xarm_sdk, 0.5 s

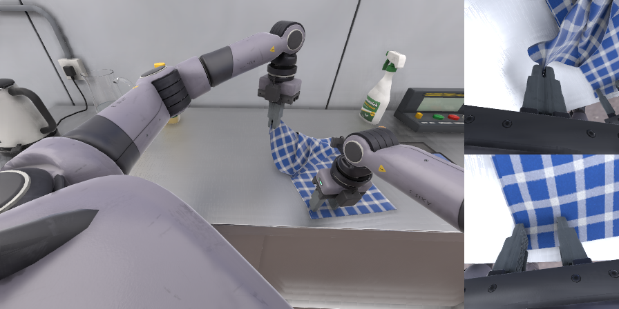R 500 138 21, 13 16 -98, 79 -61 0, 40. L 544 348 149, 0 -1 -100, 18 -98 0, 3. Head 47 38. Camera 117 63 422, 54 58 -61, 73 -68 0
right.set_servo_cartesian([499.8, 138.5, 21.3, 179.7, -12.1, 52.4])
right.set_gripper_position(362)
left.set_servo_cartesian([544.4, 347.9, 148.9, 179.7, 0.3, 10.5])
left.set_gripper_position(26)
head.move(47.1, 37.8)

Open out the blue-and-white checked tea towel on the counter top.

right.set_servo_cartesian([498.4, 138.5, 18.3, 179.8, -11.6, 51.9])
left.set_servo_cartesian([544.3, 347.7, 149.1, 179.7, 0.3, 10.5])
left.set_gripper_position(49)
